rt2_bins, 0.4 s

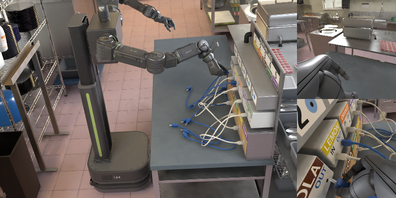R 718 -233 195, 72 28 -63, -2 -91 -41, 6, tips 14 25 105, 14 49 106, 6 38 53, -8 37 47, -18 35 43. L 446 355 228, 42 -50 -76, -77 -64 0, 17, tips 13 -19 104, 13 -60 105, 5 -37 62, -8 -34 56, -18 -33 50. Base. Camera 412 -1928 1178, -7 83 -55, 100 2 -9

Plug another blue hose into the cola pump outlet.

0 128 128 128 128 128 128 255 128 128 128 128 128 128 128 128 128 128 128 128 128 128 128 128 128 128 128 128 128 201 128 128 128 128 128 128 128 128 128 128 128 128 128 128 128 128 128 128
